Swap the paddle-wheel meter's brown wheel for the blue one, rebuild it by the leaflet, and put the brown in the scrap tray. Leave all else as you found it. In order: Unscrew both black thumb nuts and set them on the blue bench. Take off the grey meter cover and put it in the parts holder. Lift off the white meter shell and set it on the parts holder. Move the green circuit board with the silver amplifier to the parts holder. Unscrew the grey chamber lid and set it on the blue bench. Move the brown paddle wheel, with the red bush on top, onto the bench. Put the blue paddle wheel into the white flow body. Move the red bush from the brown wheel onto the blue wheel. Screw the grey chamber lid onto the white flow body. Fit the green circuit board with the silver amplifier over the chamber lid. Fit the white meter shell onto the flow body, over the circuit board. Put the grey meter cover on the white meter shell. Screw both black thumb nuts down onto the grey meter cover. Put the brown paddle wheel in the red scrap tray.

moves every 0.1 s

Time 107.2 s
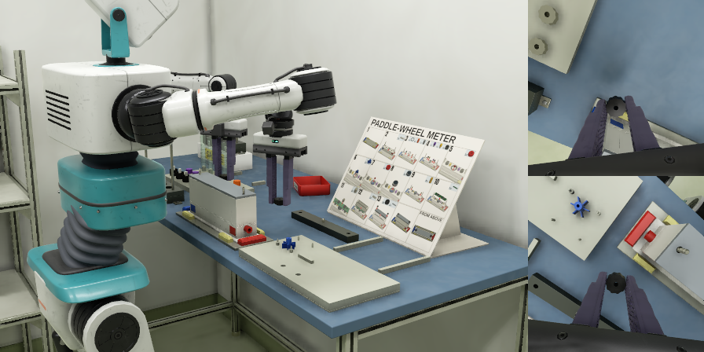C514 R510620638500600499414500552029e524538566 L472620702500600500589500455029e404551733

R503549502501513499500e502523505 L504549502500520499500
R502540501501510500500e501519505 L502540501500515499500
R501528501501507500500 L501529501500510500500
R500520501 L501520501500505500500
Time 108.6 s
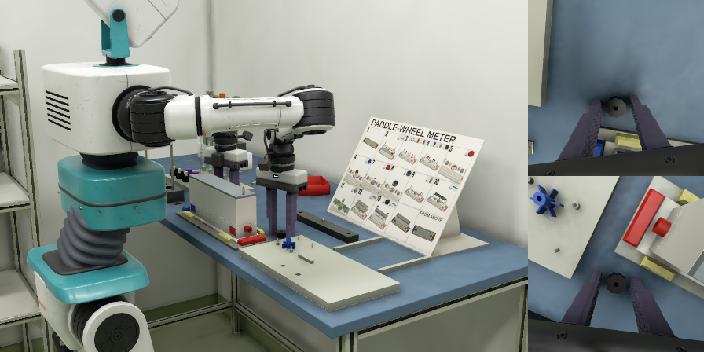C514 R511639639500600500423500563044e524548569 L473639702500600500578500437044e404561732

R500484500 L500484500e501489501
R499471501500501500500 L500472500501500500500
R498461502499505500500 L499462501
R494460507500517500500 L496455503500503500500
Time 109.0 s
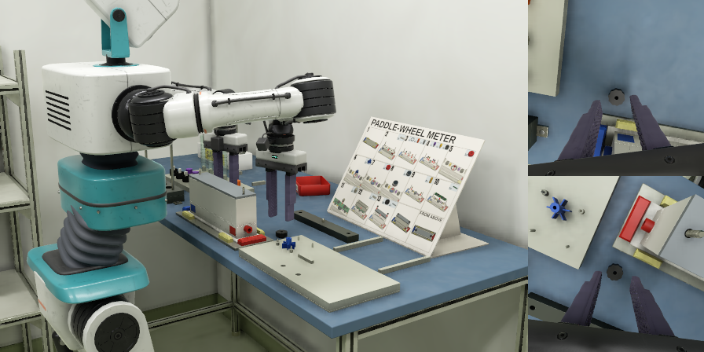C514 R510624640500600500427500569044e524542568 L472625703500600501577500436044e404555733

R489464513500529500532 L492453506500506500500
R487468517500537500500 L489453509500508501500
R485471519500541500500e493481519 L486454511500510501500
R484473519500543500500e491480521 L483455511501512499500
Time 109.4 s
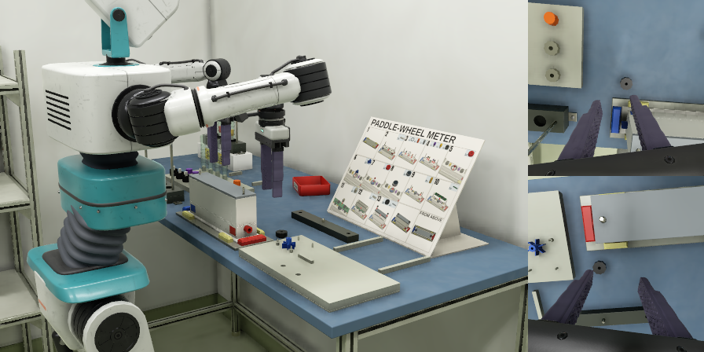C514 R504610648501600500477500597076e522534574 L467604707501600501568500426044e399547734

R482474519500544500500e490481521 L480457510503513497500
R476478518500544501500e489482520 L474461506505514494500
R469483515500543500500 L470465502507514490500
R459490512500542500500 L469470499508513487500
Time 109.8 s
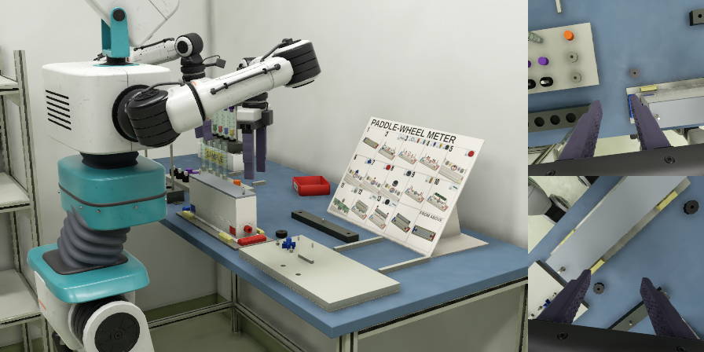C514 R492602655500600499542500591076e517526584 L455587709515599508550500414044e383541736

R453495510501541500500 L470476496508512487500
R455499508501538500500 L477484496506509490500
R461503507500532500500 L486490497503506494500
R474512505500521501500e489496515 L495495499501503497500
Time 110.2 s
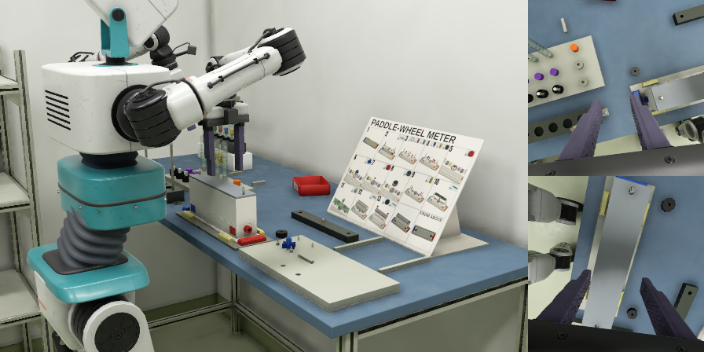C514 R473602659501600499582500557076e510521594 L446580708530594513539500408044e366541734

R487520503501511501500
R496519501501505501500
R499515500500501501474
R500509500
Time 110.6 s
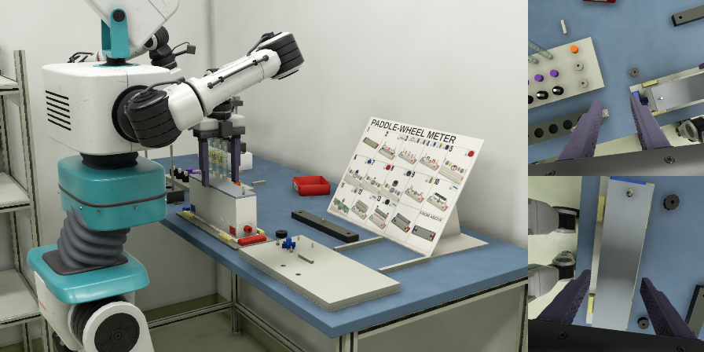C514 R471610659500600500586500552076e509523597 L447580708530594513539500408044e365542734

hold
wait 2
R500500500
hold
hold
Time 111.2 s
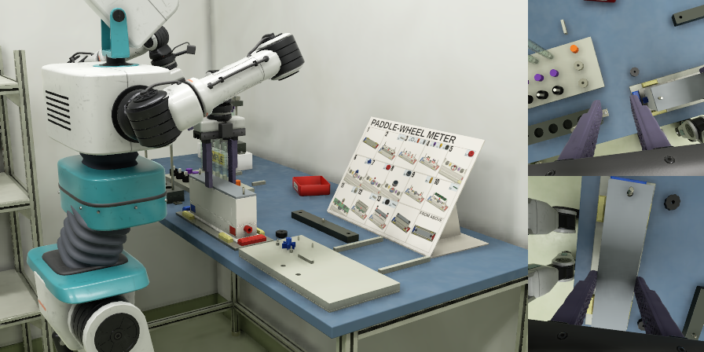C514 R471610659500600500586500552058e509523597 L447580708530594513539500408044e365542734

R500493500500500499490
R500485499
R501477498500500500500 L499500500
R504474495
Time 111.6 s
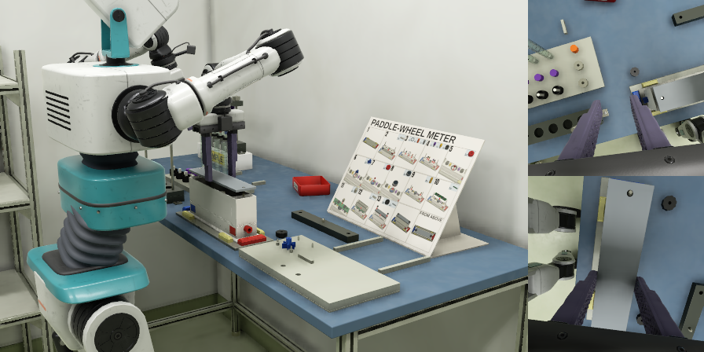C514 R471604659500600500585500552058e509520595 L447580708530594513539500408044e365542734

R514482485
R521493475
R528499467
R532501463e517500456
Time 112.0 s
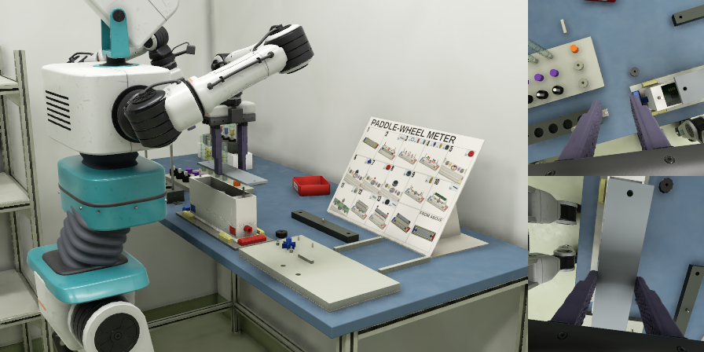C514 R480599649500600500586500552057e514519583 L447580708530594513539500408044e365542734

R533501461e515501452
R534501461e512504452
R534501461e509507452
R533501461e505507452
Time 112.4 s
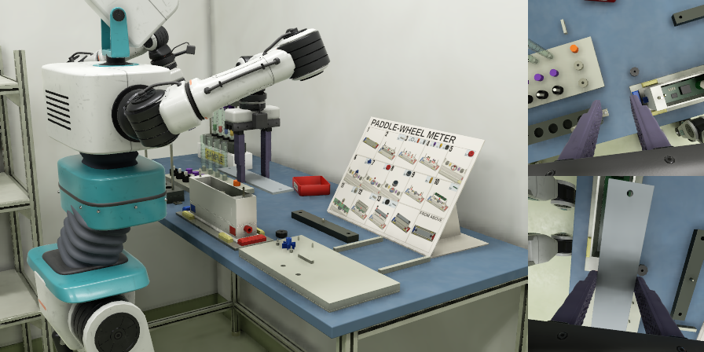C514 R495600631500600501585500552057e519521561 L446580708530594513539500408044e365542734

R533501461
R534501461
R534501461
R533501461
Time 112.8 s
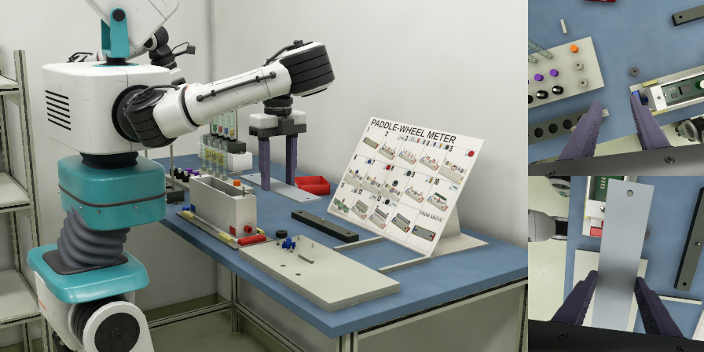C514 R510601613500600500585500552057e519526539 L447580708530594513539500408044e365542734

R533502461e490511458
R534502461
R534504461
R533507462
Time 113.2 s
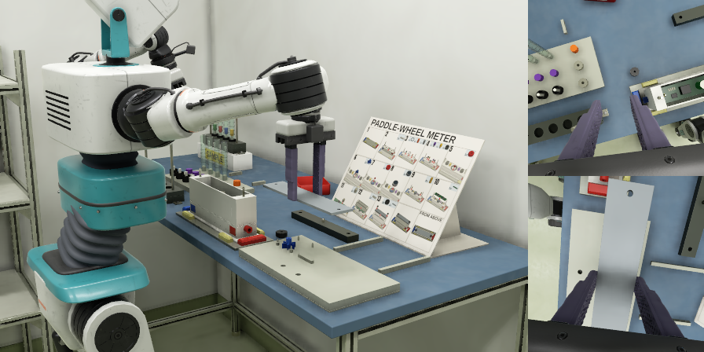C514 R525602596500600500585500552057e514533521 L446580708530594513539500408044e365542734

R532513463
R531520465
R527530471
R522537477
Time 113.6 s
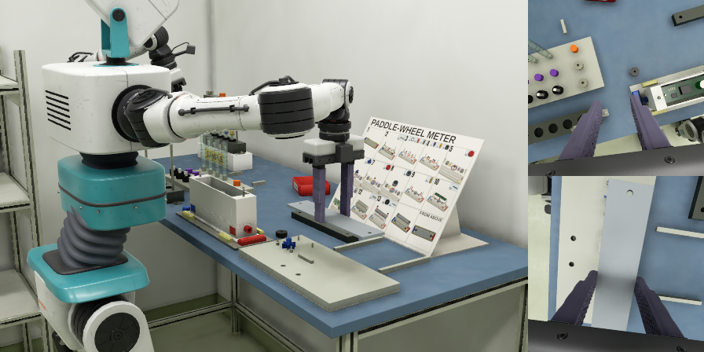C514 R538611580499600500586500552057e509540511 L446580708530594513539500408044e365542734

R518539482e496508493
R514538486
R509531491
R504524495
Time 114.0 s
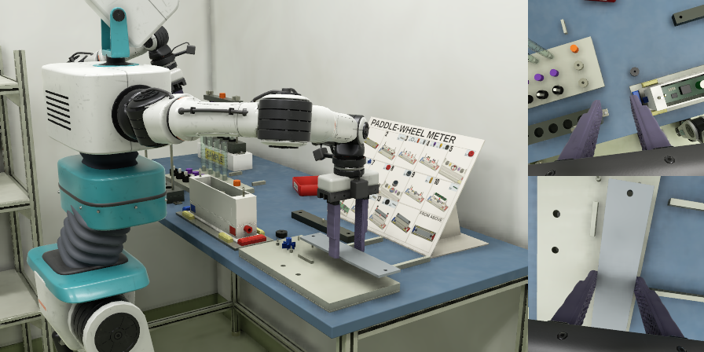C514 R544628574500600500585500552057e508544510 L447580708530594513539500408044e365542734

R502517498
R501513500500500500519
R500508501
R500503501
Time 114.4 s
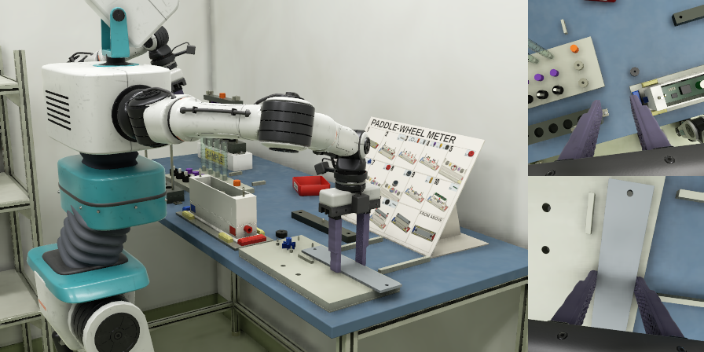C514 R545634573500600500586500552057e509545511 L447580708530594513539500408044e365542734

hold
hold
hold
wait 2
R500492500
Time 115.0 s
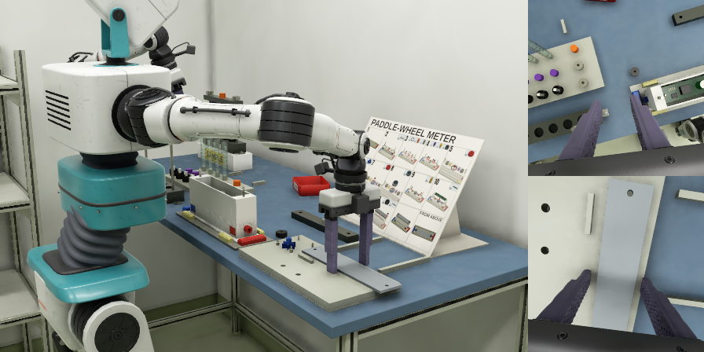C514 R544634573500600500586500552076e509545511 L446580708530594513539500408044e365542734

R499483501
R494475506
R487470512
R478471522
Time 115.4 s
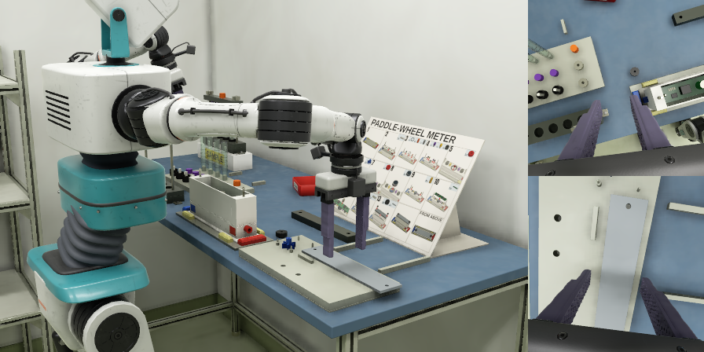C514 R542624576500600500586500552076e508544510 L446580708530594513539500408044e365542734

R469477531500500500500e508487513
R466479535e511484519
R465480535e512485522
R465480534e512484526
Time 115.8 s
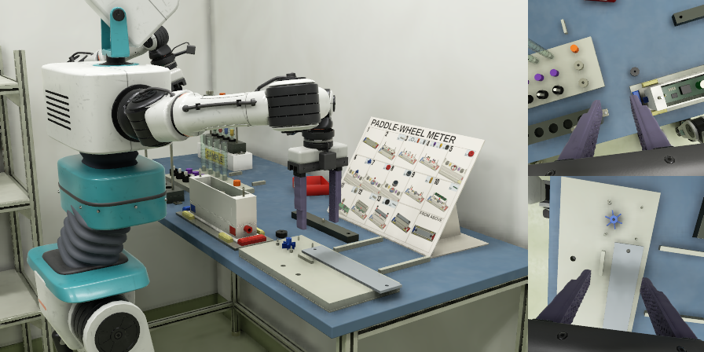C514 R527614591501600500586499552076e513537518 L446580708530594513539500408044e365541734

R465480534e511482527
R465479535
R465480535
R465483536
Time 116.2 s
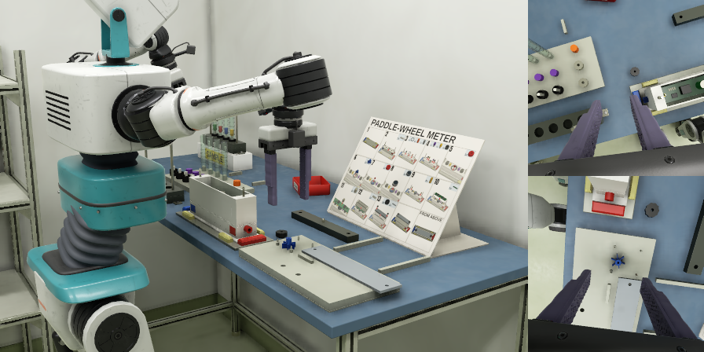C514 R512604606501600499586500552076e518529532 L446580708530594513539500408044e365542734

R465486538
R466490540e503482547
R467494541e500483549
R468497542e498489551
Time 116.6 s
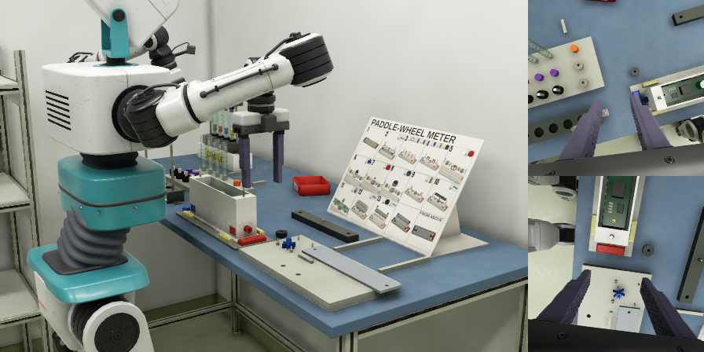C514 R497600624501600499586500552076e519521554 L446580708530594513539500408044e365542734

R468499543e495492551
R468500543e491494551
R469500543e487496550
R469500543e484498548
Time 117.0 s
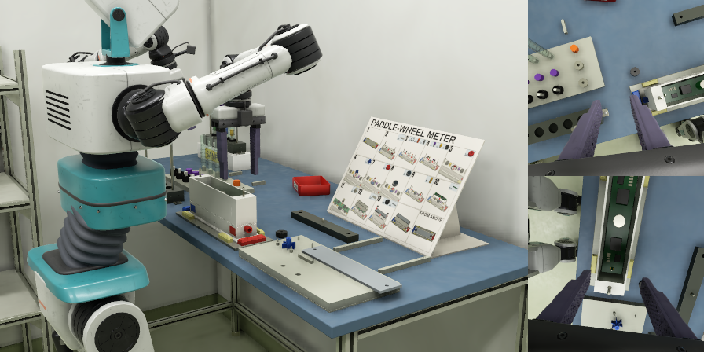C514 R483599643500600499586500552076e516518578 L446580708530594513539500408044e365542734

R470502540e482500544
R476511532
R483521524
R492528513
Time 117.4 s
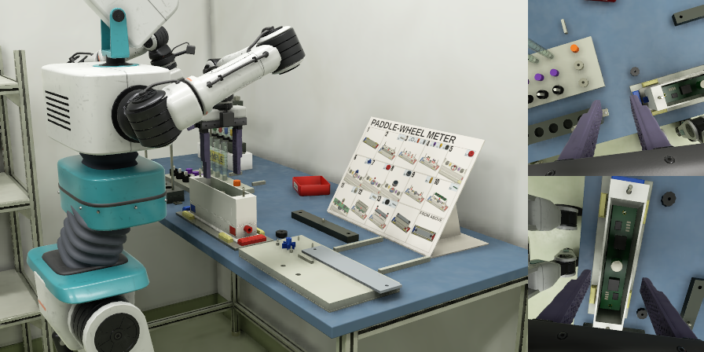C514 R472604658500600499586500552076e509521595 L446580708530594513539500408044e365542734

R498531504
R500526500
R500518499501500500500
R500509500
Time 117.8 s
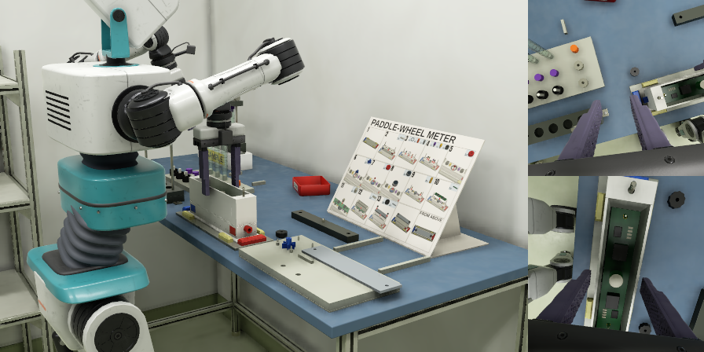C514 R471616659500600500586500552076e509526598 L447580708530594513539500408044e365542734

hold
hold
R501499500500500500473
R501500500
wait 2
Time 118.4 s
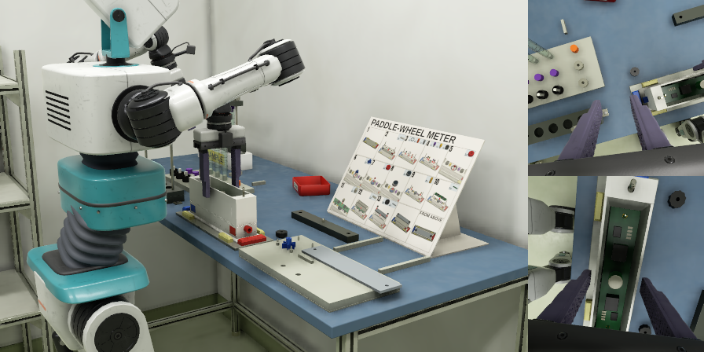C514 R472616659500600500586500552066e509526598 L446580708530594513539500408044e365542734

hold
hold
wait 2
R500493500
R500484500
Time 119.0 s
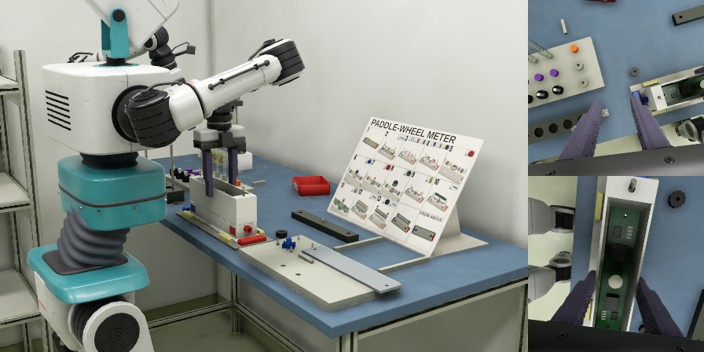C514 R472615659500600500586500552058e509526598 L447580708530594513539500408044e365542734

R500473500
R499464500
R499460500
R500461499
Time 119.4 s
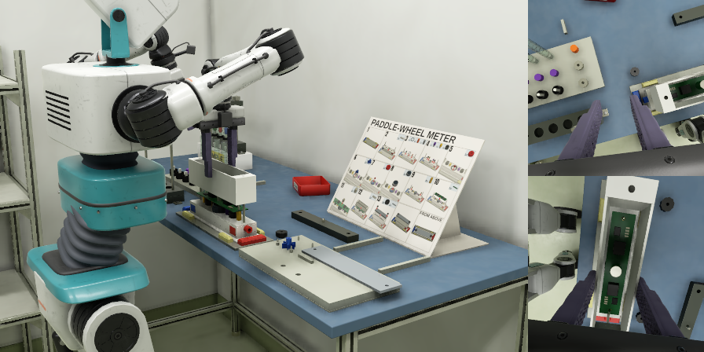C514 R471601659500600500586500552058e508520595 L446580708530594513539500408044e365542734

R502465497e497482490
R504471493
R510483480
R516494469
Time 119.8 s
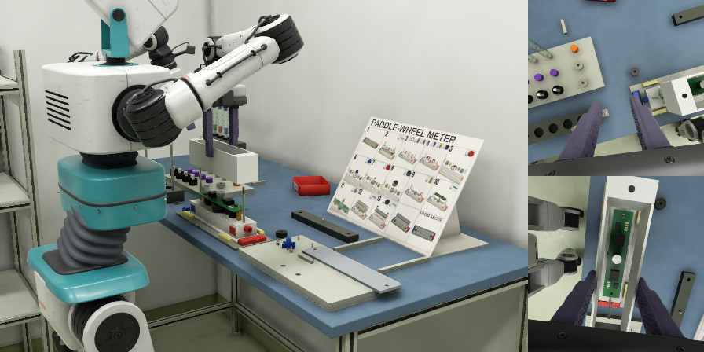C514 R473589655500600500586500552058e509514589 L446580708530594513539500408044e365542734

R522499461
R525500456
R525501454
R524501454e510505449
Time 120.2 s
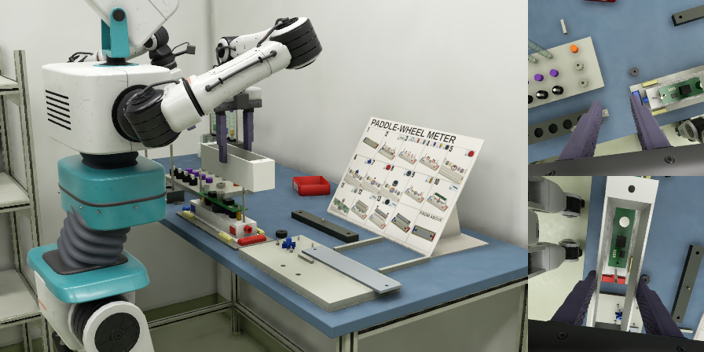C514 R484589636500600501586499552058e517516568 L447580708530594513539500408044e365542734

R524501454e506506448
R525501454e503510447
R525501454e500513446
R525500454e496516446
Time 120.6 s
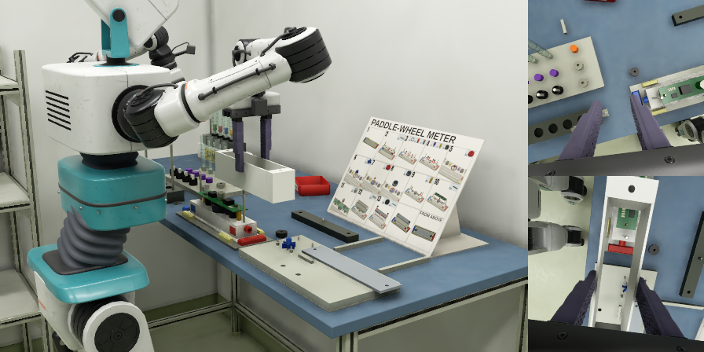C514 R494590615500600501586500552058e518520543 L447580708530594513539500408044e365542734

R525500454e492518447
R525501454e488520449
R525501454e484522451
R525501454e480523454
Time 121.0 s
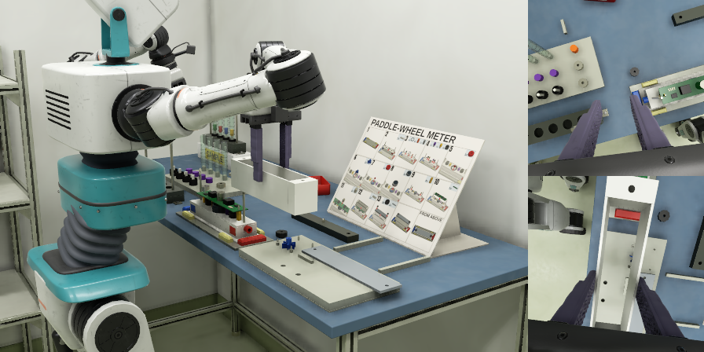C514 R505590595500600501586500552058e512530520 L447580708530594513539500408044e365542734

R525503454
R525507455
R524513456
R523519458
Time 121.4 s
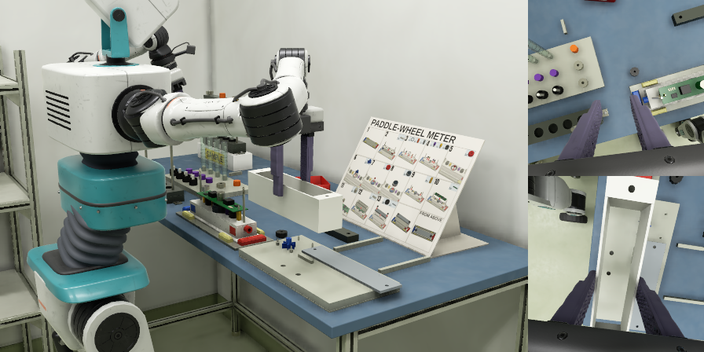C514 R516594575500600501585500552058e501542502 L447580708530594513539500408044e365542734

R520528463
R517536470
R513540476
R510539482
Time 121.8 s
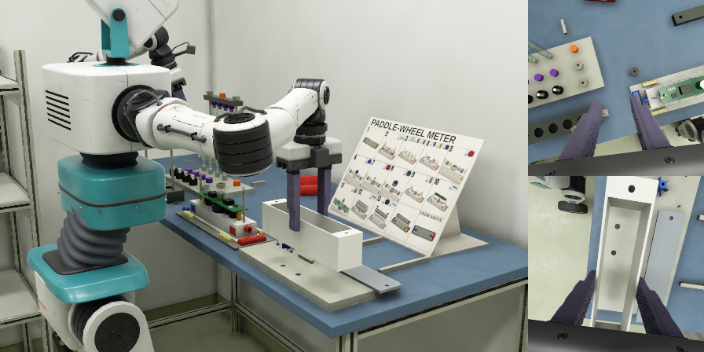C514 R523609561500600500586500552058e491551493 L447580708530594513539500408044e365542734

R507532488
R504524494
R502518498
R500514499500500500518
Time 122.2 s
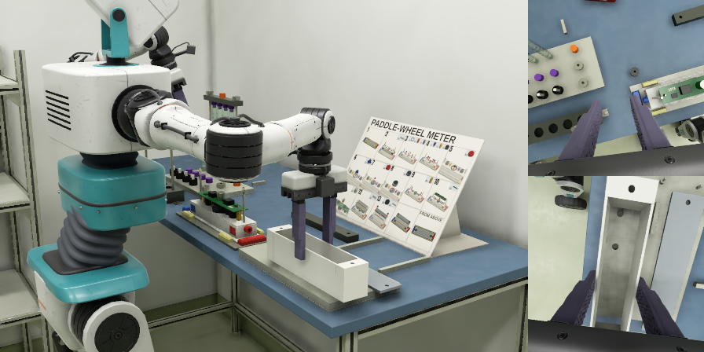C514 R525621557500600500586500552058e488552492 L447580708530594513539500408044e365542734

R500508500
hold
R500501500
hold
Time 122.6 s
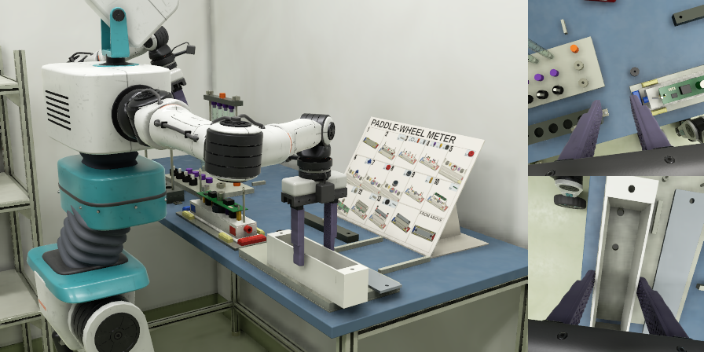C514 R525623557500600500586500552075e488552492 L446580708530594513539500408044e365542734

hold
hold
hold
R500492500
R500484500
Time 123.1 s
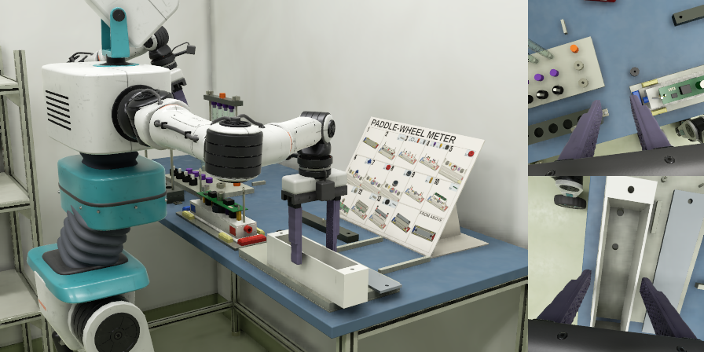C514 R525621557500600500586500552076e488552492 L447580708530594513539500408044e365542734

R499474501
R497468505
R492473516
R486482527
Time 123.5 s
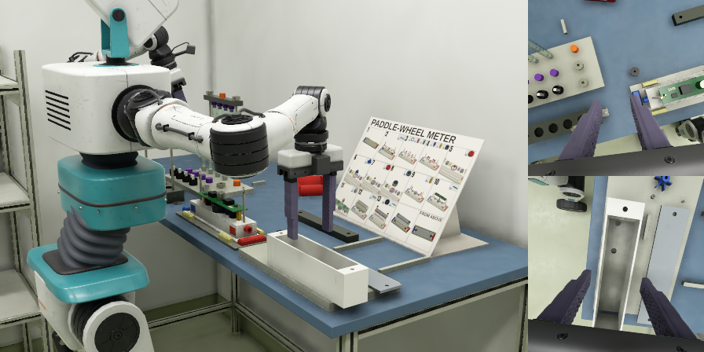C514 R522609562500600500586500552076e490551493 L446580708530594513539500408044e365542734

R481488537
R478490544e530479528
R476491546e532475533
R477490545e530474537
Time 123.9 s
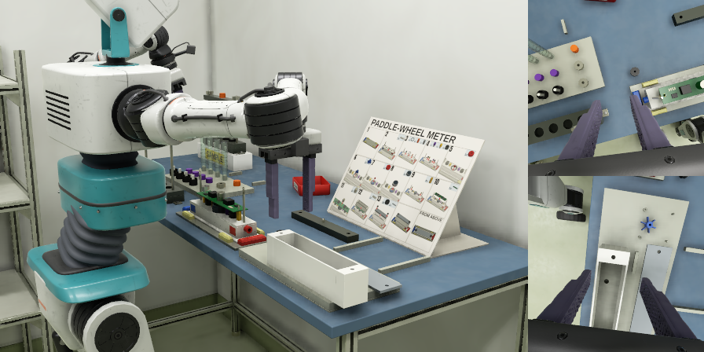C514 R513605581501600499586500552076e504542505 L446580708530594513539500408044e365542734

R476491545e528476542
R476491546e525476545
R476492546e521476549
R477493546e517478551
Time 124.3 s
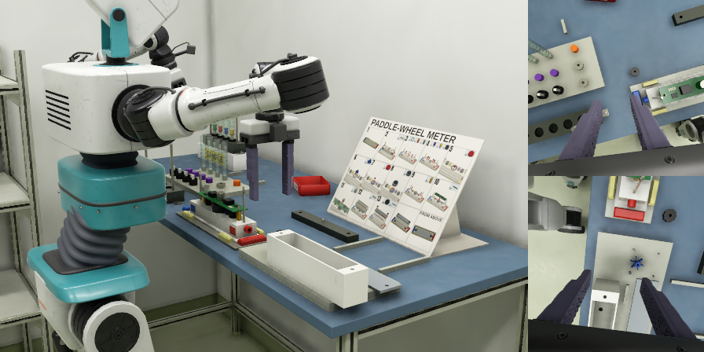C514 R502601602501600499586500552076e515531526 L446580708530594513539500408044e365541734

R476495546e513481553
R475497547501500501486
R475498547
R475499547
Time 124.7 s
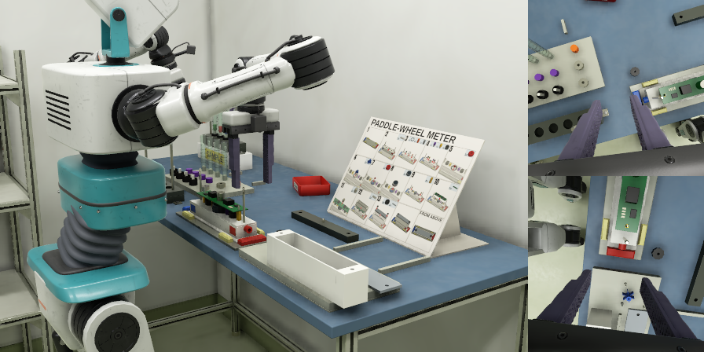C514 R491599622500600499586500552068e520523551 L446580708530594513539500408044e365542734

R475500546e496491554
R475500546e492492552
R476500547e489495551
R476501546
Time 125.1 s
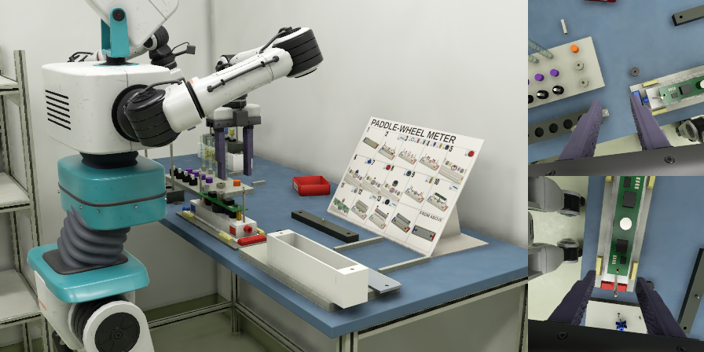C514 R480600642500600499586501552062e517520576 L446580708530594513539500408044e365541734

R476504544
R478510541
R485524531
R492536519
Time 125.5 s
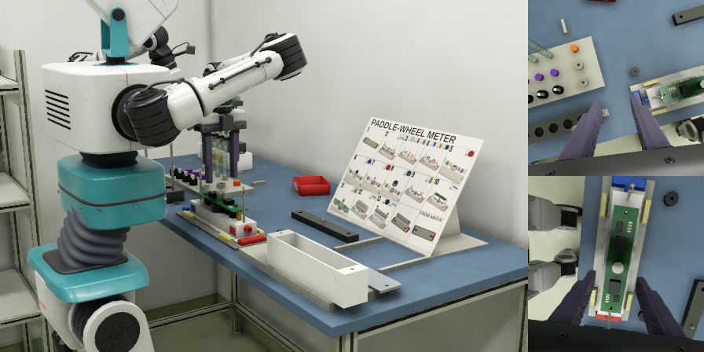C514 R472607658500600499586501552062e511523595 L446580708530594513539500408044e365541734

R497538509
R500533502
R501525500
R500517500
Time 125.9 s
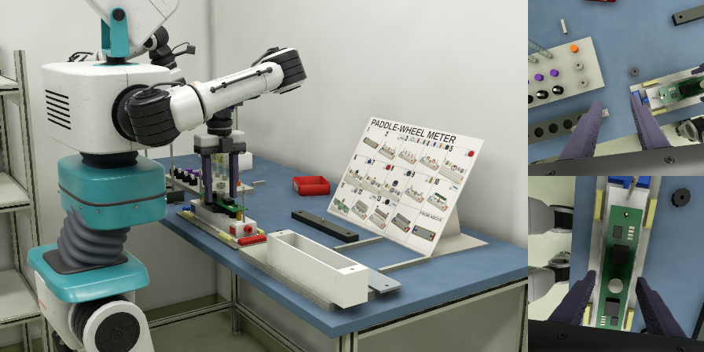C514 R471621659500600500586500552062e511531599 L446580708530594513539500408044e365541734

R500508500
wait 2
R500500500500500500475
hold
R500501500
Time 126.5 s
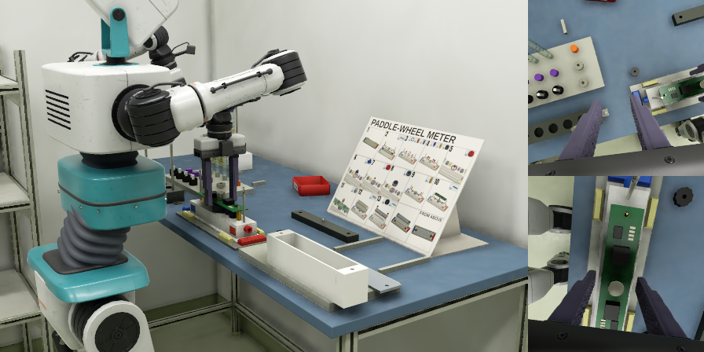C514 R471622659500600500586500552062e511532599 L446580708530594513539500408044e365541734

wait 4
R500500500500500500492
hold
hold
R500493500
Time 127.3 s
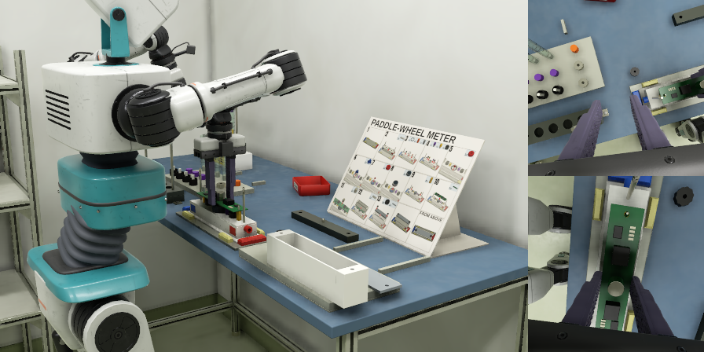C514 R471622659500600500586500552043e511532599 L446580708530594513539500408044e365541734

R501485500e498488497
R503478502e498486496
R506475504
R517479510500501500500
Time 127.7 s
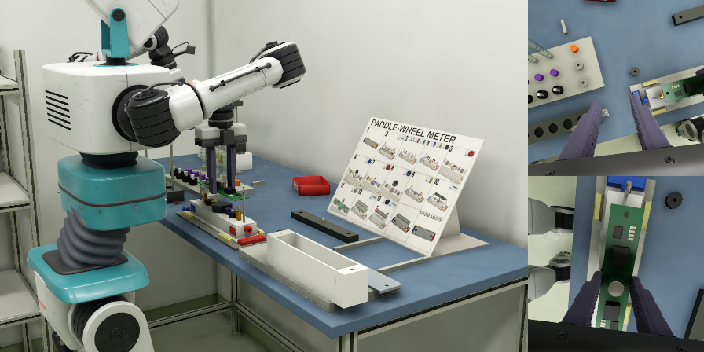C514 R473613660500600500586500552043e510527597 L446580708530594513539500408044e365542734

R529487516
R535494512
R537498501
R535501483
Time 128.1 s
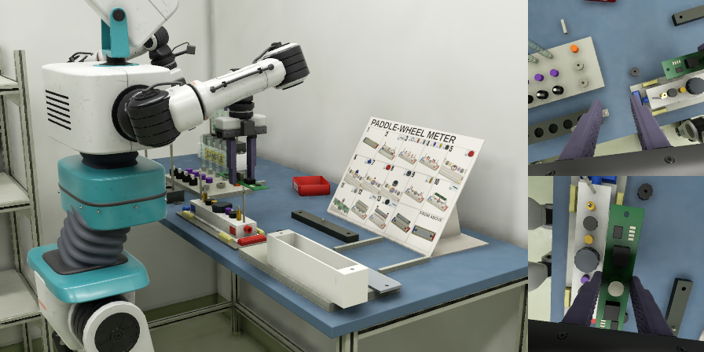C514 R487610664499600500586501551043e513528594 L446580708530594513539500408044e365542734

R531503467
R529504459
R528504458
R528505458e511499456
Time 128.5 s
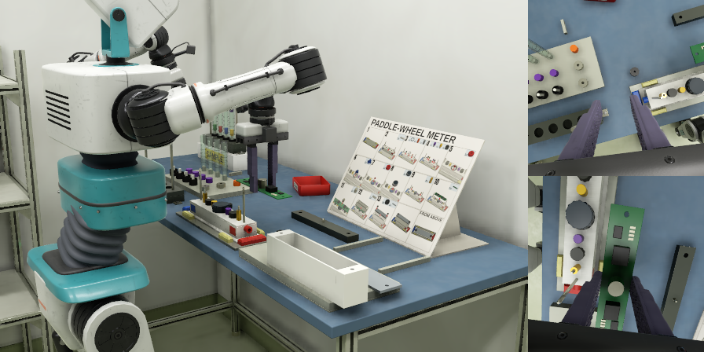C514 R500611647500600501586500551043e520529576 L447580708530594513539500408044e365542734

R528505457
R528504457
R528505457
R528505457
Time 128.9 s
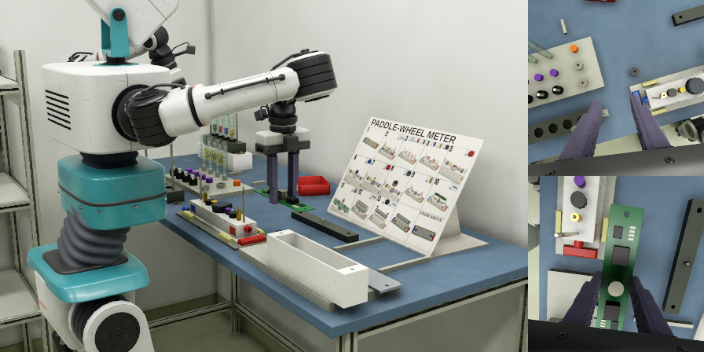C514 R513614628500600501586500551043e523531555 L446580708530594513539500408044e365542734

R528505457
R528504457e493504457
R528504457
R528504458
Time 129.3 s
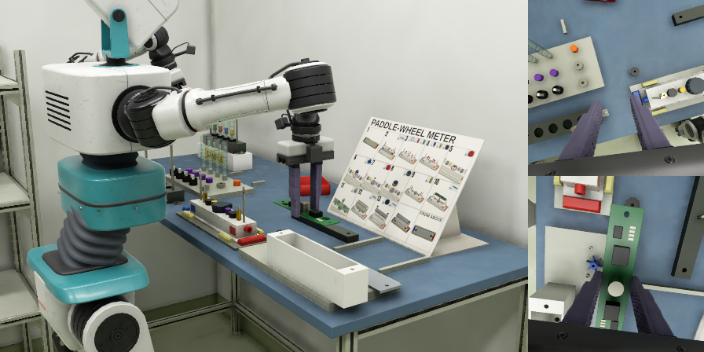C514 R525616608500600501586500551043e520534534 L446580708530594513539500408044e365542734

R529505458
R531507460
R534510466
R538516481
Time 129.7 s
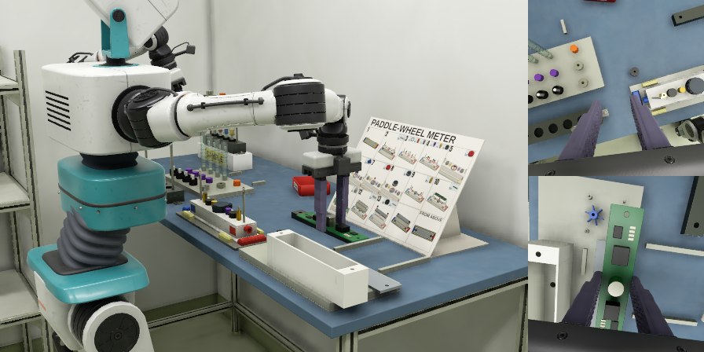C514 R539619591499600501586500551043e515539521 L446580708530594513539500408044e365542734

R539522497e508502515
R537524510
R534523517
R523522515
